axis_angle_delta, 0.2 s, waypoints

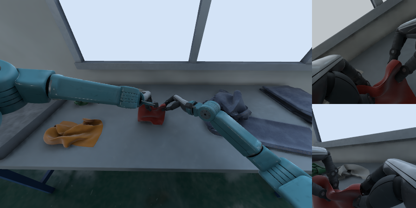R 612 -42 94, 6 81 -58, 98 4 17, 1, tips 15 36 126, 22 52 126, 4 53 126. L 611 30 98, 18 -22 -96, -98 6 -19, 1, tips 14 -34 124, 22 -48 125, 5 -52 125. Base. Head 0 40. Camera 197 0 468, 77 0 -64, 0 -100 0

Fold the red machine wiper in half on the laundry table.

right position: -3.3 0.0 -2.5; rotation: -0.84 -0.54 0.03 1.8; gripper: 0.0; thumb: 0.3 3.5 -1.6; index: -0.3 -2.1 -1.1; middle: 0.1 -1.2 -0.6
left position: -3.2 0.0 -2.5; rotation: 0.00 -1.00 0.00 4.4; gripper: 0.0; thumb: 0.4 -3.0 -1.3; index: -0.4 2.0 -1.0; middle: 0.0 0.9 -0.5
base: 0.0 0.0 0.0
head: 0.6 0.0
